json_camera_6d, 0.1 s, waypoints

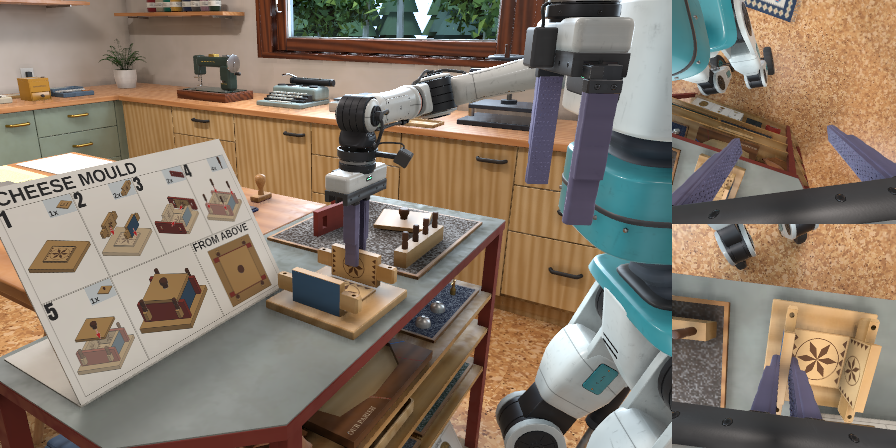R 36 60 987, -1 94 34, -57 28 -77, 13. L 227 -35 559, -1 94 34, -8 34 -94, 128. Base. Camera 462, 0 -94 -34
{"right": {"position": [0.036, 0.060, 0.987], "rotation": [0.821, 0.200, -0.535, -0.571, 0.279, -0.772], "gripper": 0.013}, "left": {"position": [0.227, -0.035, 0.559], "rotation": [0.997, 0.032, -0.073, -0.080, 0.341, -0.937], "gripper": 0.128}, "base": [0.000, 0.000, 0.000]}

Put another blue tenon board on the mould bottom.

{"right": {"position": [0.036, 0.064, 0.988], "rotation": [0.822, 0.199, -0.533, -0.569, 0.278, -0.774], "gripper": 0.000}, "left": {"position": [0.227, -0.035, 0.559], "rotation": [0.997, 0.032, -0.073, -0.080, 0.341, -0.937], "gripper": 0.128}, "base": [-0.001, 0.000, 0.000]}
